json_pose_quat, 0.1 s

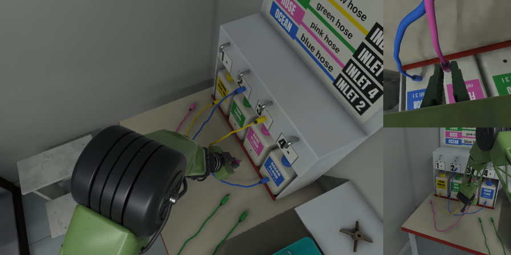R 965 -153 58, 50 -48 -72, 68 73 -1, 16. Base. Camera 558 -154 1015, 44 19 -88, 39 -92 -1
{"arm": {"position": [0.965, -0.153, 0.058], "rotation": [0.345, 0.340, 0.863, -0.140], "gripper": 0.016}, "base": [0.000, 0.000, 0.000]}

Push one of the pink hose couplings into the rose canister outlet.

{"arm": {"position": [1.000, -0.150, 0.045], "rotation": [0.349, 0.340, 0.862, -0.139], "gripper": 0.000}, "base": [0.000, 0.000, -0.001]}
